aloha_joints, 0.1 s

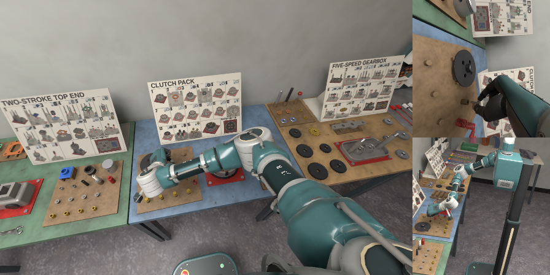R joints 59 8 -107 88 6 -86 61, 518 64 865, 33 -52 -78, 87 48 5, 2, tips 16 35 124, 16 59 125, 7 45 64, -10 43 57, -22 42 51. Torso joints 815. Base. Head -11 53. Camera 127 -16 1528, 59 -11 -80, -19 -98 0
[1.037, 0.138, -1.862, 1.542, 0.099, -1.505, 1.057, 0.02, 0.016, 0.035, 0.124, 0.016, 0.059, 0.125, 0.007, 0.045, 0.064, -0.010, 0.043, 0.057, -0.022, 0.042, 0.051, 0.815, 0.000, 0.000, 0.000, -0.192, 0.924]

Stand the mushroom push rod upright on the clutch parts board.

[1.033, 0.130, -1.863, 1.529, 0.106, -1.506, 1.048, 0.00, 0.017, 0.044, 0.122, 0.017, 0.050, 0.123, 0.007, 0.045, 0.063, -0.010, 0.043, 0.056, -0.021, 0.042, 0.051, 0.815, 0.000, 0.000, 0.000, -0.193, 0.924]
